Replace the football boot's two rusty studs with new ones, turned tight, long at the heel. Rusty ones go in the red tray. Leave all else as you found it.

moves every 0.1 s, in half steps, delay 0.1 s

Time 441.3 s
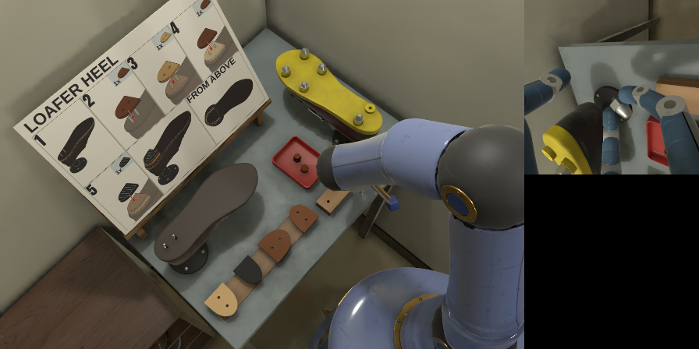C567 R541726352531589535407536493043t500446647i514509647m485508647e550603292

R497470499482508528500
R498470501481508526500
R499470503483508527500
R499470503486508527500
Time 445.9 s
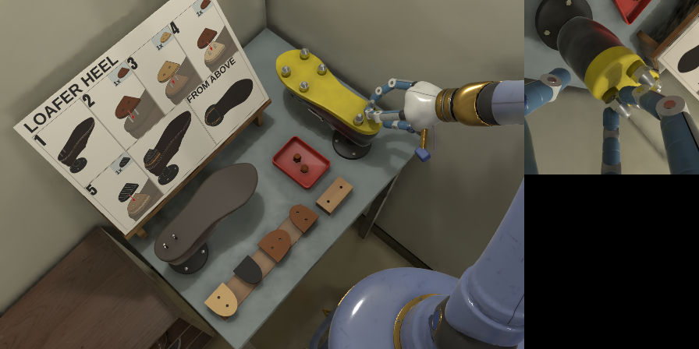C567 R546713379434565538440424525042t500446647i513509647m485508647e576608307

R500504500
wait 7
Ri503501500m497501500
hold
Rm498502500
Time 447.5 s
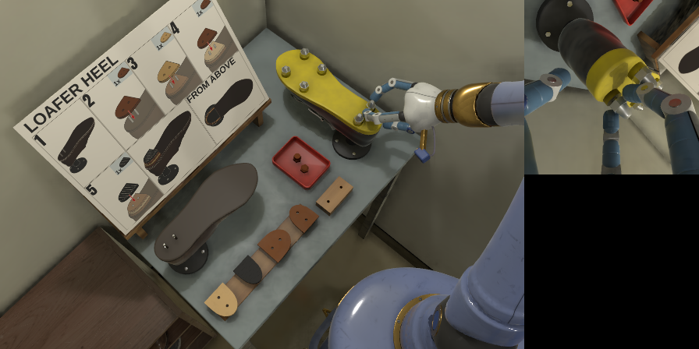C567 R546713379434565538440424525050t500446647i519511647m480511647e576608307

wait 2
R502496499497502499500
R502492499495504496500
R502490499494506494500
R500490500494506494500i500500499
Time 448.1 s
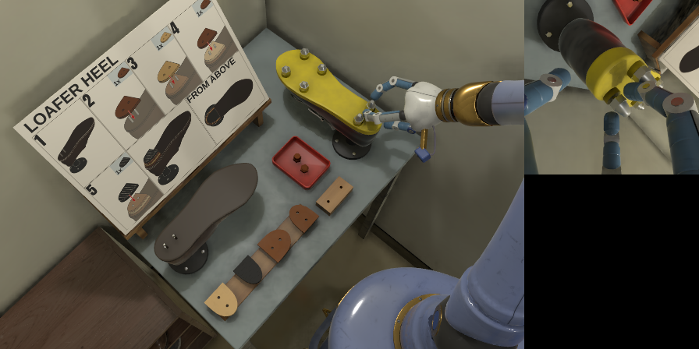C567 R546713379435566538440425527051t500446647i520511647m479512647e575608306

R498490501491508494500
R497490499488512491500
R497488499486514488500
R499488498483514484500
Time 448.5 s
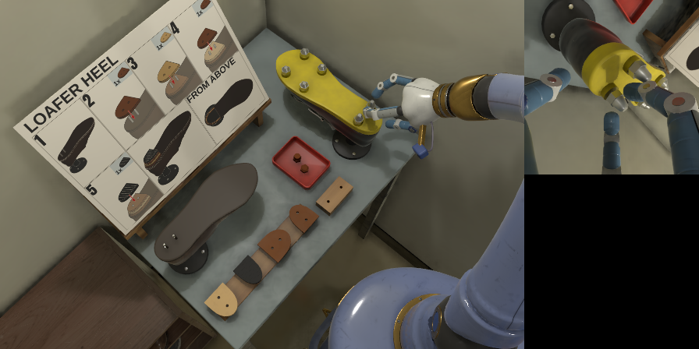C567 R546711379442573537438431538051t500446647i519511646m479512647e571605301

R497488499482516485500
R496488500482516485500
R496488500481516484500
R494488501481518481500
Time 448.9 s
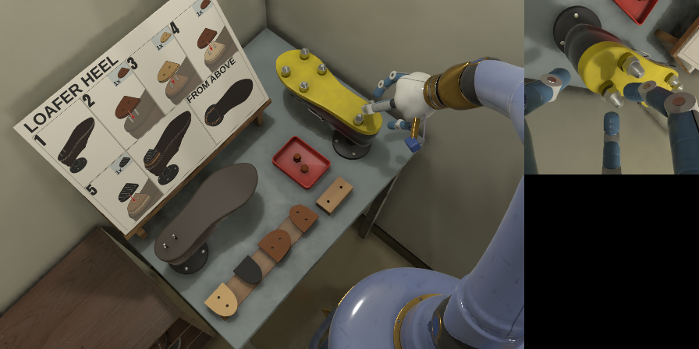C567 R546709378452581534437442551051t500446647i519511646m479512647e568603297

R494490501481520481500
R492492502480520482500
R493492504478520483500
R491494505480520482500
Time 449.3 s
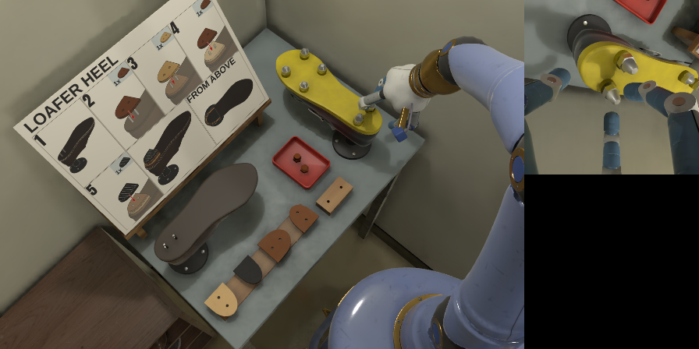C567 R545707379470592526438460568051t500446647i520511646m479512647e562603296

R493496504480518482500
R492496502481518484500
R495498503483516484500
R496500505484516486500
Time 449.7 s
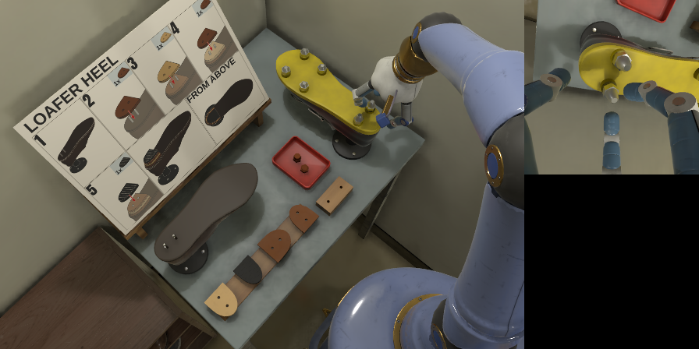C567 R544706379482597516444476579051t500446647i520511646m479512647e558604299

R496500505484516486500
R497500507484514486500
R497502507484514486500
R499504505486514488500
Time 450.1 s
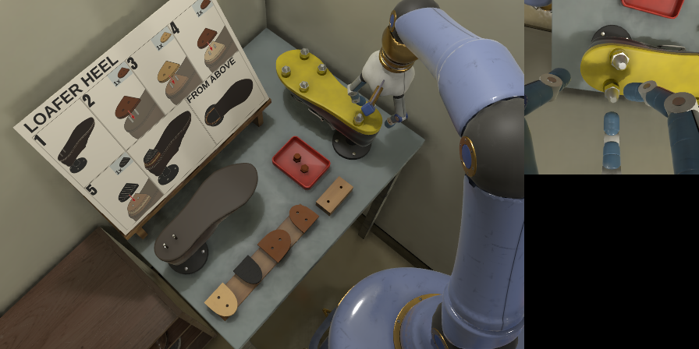C567 R544706380493600507451491587051t500446647i520511646m479512647e554606303

R499504503490508492500
hold
hold
Rt500503499i498499500m504498499
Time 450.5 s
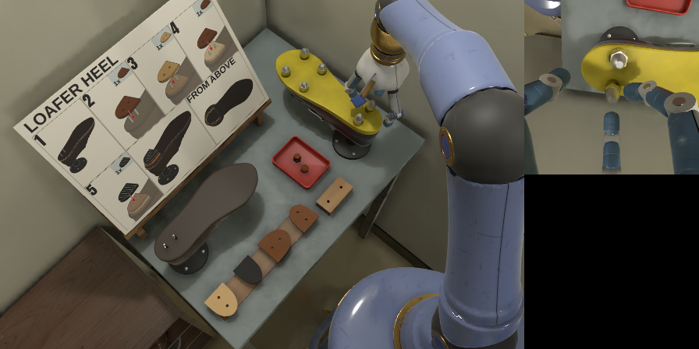C567 R544707380500600500456500590051t500446647i520511646m479512647e551609307

Rt500508499
R498502501t500512500
R499506503t500512500
R501508502t500512500
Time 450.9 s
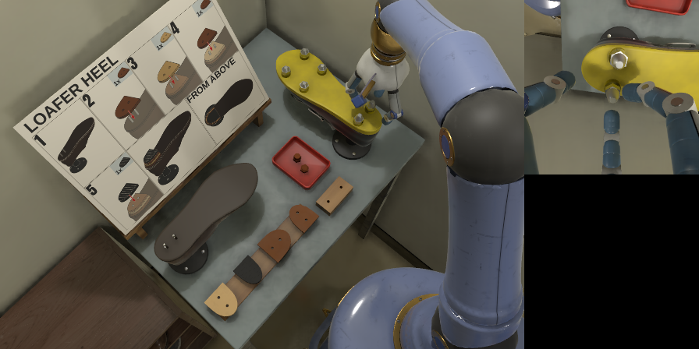C567 R544707380500600500456500590041t500455646i518510646m482510646e551609307

R500508500t500512500
R500510500t500511500
R498510501t500511500
R500510500t500512500
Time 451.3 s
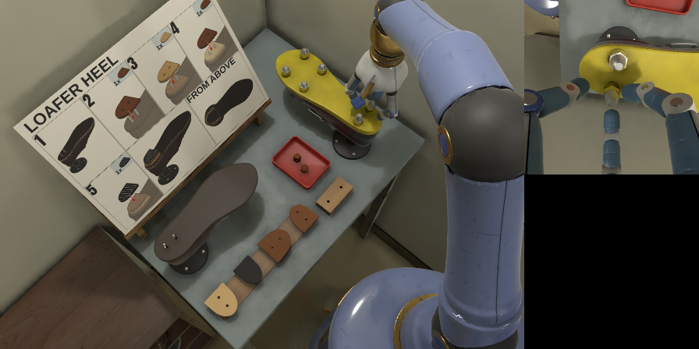C567 R544709381500600500456500590031t500469646i518510646m483510646e550609308

R500510500t500501500i496498499m503498499
R500508500t500503498i492495497m508495497
R500506500t500503500i500500501m500500501
R500504500t500504500i499499500m501499500
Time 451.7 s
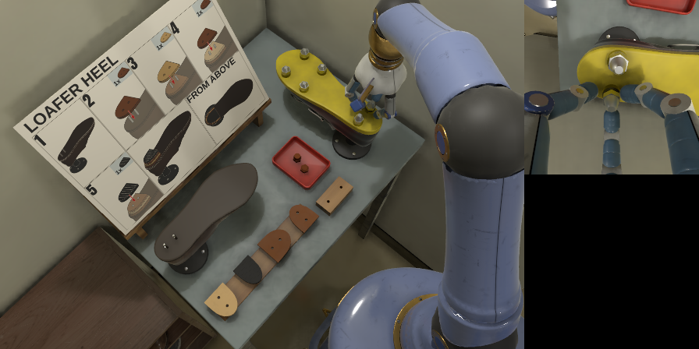C567 R544711381499600500456500590021t500476646i514508645m487508645e550610309

Rt500506499i497498498m503498498
R500502500t500501501i503501501m497502501
hold
Rt500499501i504503502m495503502
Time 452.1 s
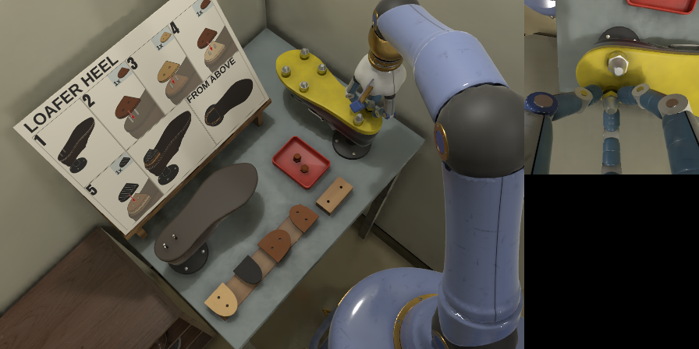C567 R544712381499600500456500590019t500481646i515508646m486508645e550610309

Rt500502500i499500501m501499501
R502498499t500506500i495498500m504497500
Rt500505500
R502498499t500505500i495497500m505497500
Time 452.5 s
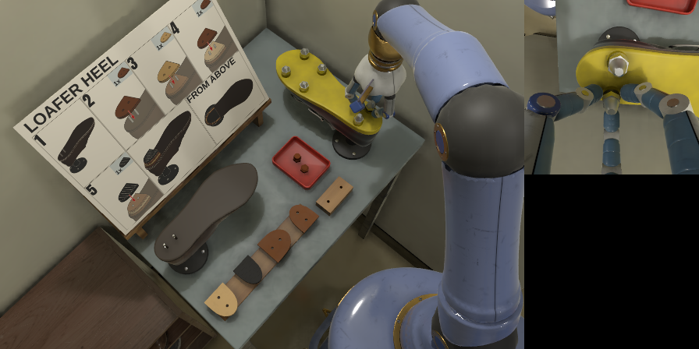C567 R544711381499600500456500590020t500482647i516509647m484509647e550610309

Rt500505500i499499500m505498500
Rt500501499i497498498m502499499
Rt500504498i493496496m505497497
Rt500505496i490494494m507496495
Rt500506497i491495495
